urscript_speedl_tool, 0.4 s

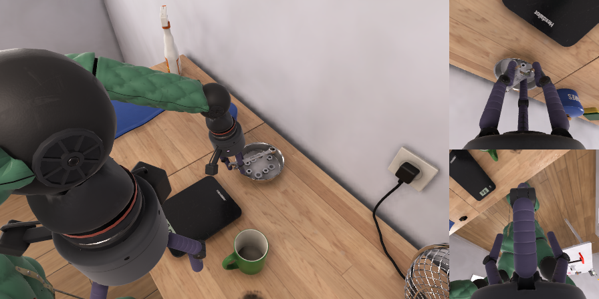R -104 347 112, 0 100 0, 58 0 -81, 102. L 8 637 493, 21 98 4, -98 21 -2, 33. Camera 738, -3 76 65, 100 4 0

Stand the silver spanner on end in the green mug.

speedl(in_tool([0.000, 0.000, 0.001, 0.00, 0.00, 0.00]), a=5) # right
rq_move(0) # right
speedl(in_tool([0.061, -0.011, -0.094, -0.20, 0.51, -0.44]), a=5) # left
rq_move(254) # left
